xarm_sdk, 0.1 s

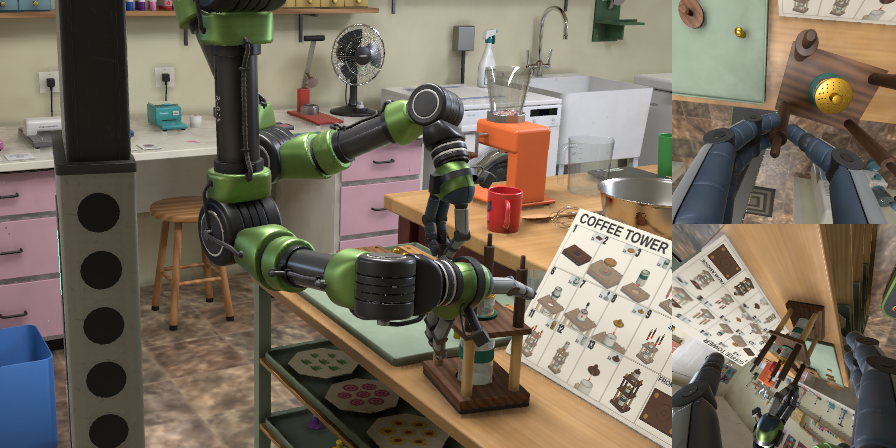R 379 -442 226, 57 54 -62, -81 22 -55, 126, tips 0 -75 146, 12 74 147, -12 74 147. L 443 -162 240, -2 7 -100, 17 -98 -7, 6, tips 0 10 145, 12 -12 146, -12 -14 147. Base. Camera -198 -1606 725, 28 92 -27, 96 -29 2
right.set_servo_cartesian([378.9, -442.1, 225.5, -138.7, 33.9, -79.1])
right.set_gripper_position(850)
right.move_thumb(0.0, -74.9, 145.6)
right.move_index(11.5, 73.6, 146.7)
right.move_middle(-11.5, 73.6, 146.7)
left.set_servo_cartesian([443.3, -162.3, 239.5, -175.9, 0.5, 10.0])
left.set_gripper_position(38)
left.move_thumb(0.0, 9.7, 144.9)
left.move_index(11.5, -12.3, 146.0)
left.move_middle(-11.5, -13.7, 146.5)
base.move(0.0, 0.0, 0.0)

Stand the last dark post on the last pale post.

right.set_servo_cartesian([378.9, -442.1, 225.6, -138.7, 33.8, -79.1])
left.set_servo_cartesian([442.5, -162.1, 233.3, -175.9, 0.5, 10.0])
left.set_gripper_position(0)
left.move_thumb(0.0, -7.3, 135.9)
left.move_index(11.5, 2.6, 139.9)
left.move_middle(-11.5, 5.3, 137.5)
